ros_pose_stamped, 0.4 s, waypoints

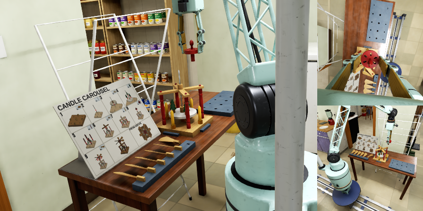R 396 -626 355, -1 -2 -100, -97 22 1, 70. Base. Camera -14 801 579, 37 -87 -31, -93 -36 -11
pose: {position: {x: 0.3960, y: -0.6264, z: 0.3554}, orientation: {x: 0.623, y: -0.782, z: 0.004, w: 0.010}}
gripper: {position: 0.0703}
base: {forward: 0.0000, left: 0.0000, turn_left: 0.000}

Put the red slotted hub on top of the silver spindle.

pose: {position: {x: 0.4351, y: -0.5503, z: 0.3610}, orientation: {x: 0.623, y: -0.782, z: -0.003, w: 0.005}}
gripper: {position: 0.0609}
base: {forward: -0.0001, left: -0.0001, turn_left: 0.000}
